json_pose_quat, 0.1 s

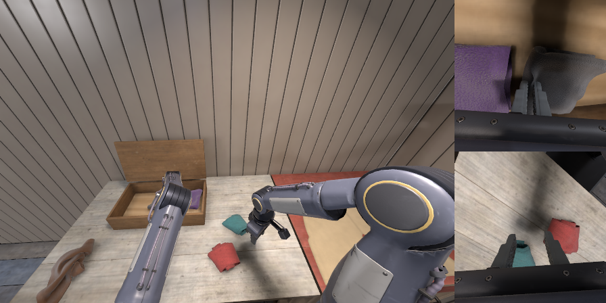R 362 -151 182, 0 0 -100, -64 77 0, 43. L 682 280 40, 17 25 -95, -4 97 24, 8. Base. Camera 62 -7 795, 83 -6 -56, -8 -100 0
{"right": {"position": [0.362, -0.151, 0.182], "rotation": [0.000, 0.340, -0.940, -0.002], "gripper": 0.043}, "left": {"position": [0.682, 0.280, 0.040], "rotation": [0.087, -0.008, 0.988, 0.124], "gripper": 0.008}, "base": [0.000, 0.000, 0.000]}

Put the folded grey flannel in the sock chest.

{"left": {"position": [0.682, 0.278, 0.040], "rotation": [0.087, -0.007, 0.988, 0.125], "gripper": 0.005}}
